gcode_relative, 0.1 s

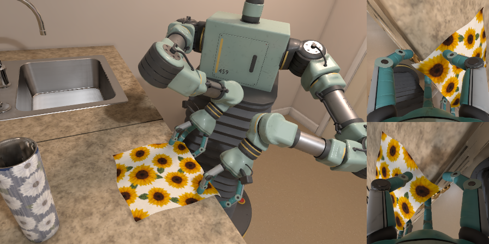R 332 -106 -7, 46 -47 -75, -54 53 -66, 70, tips 0 -43 147, 37 21 146, -37 21 146. L 480 40 -5, 41 -41 -82, 57 -58 57, 69, tips 0 43 147, 37 -21 147, -37 -21 147. Camera 947 63 547, -79 -22 -58, -33 94 10

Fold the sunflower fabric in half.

T1 G91 G1 X0.0 Y0.0 Z0.0 A0.0 B0.0 C0.0 S70.0
T2 G91 G1 X0.0 Y0.0 Z0.0 A0.0 B0.0 C0.0 S69.7
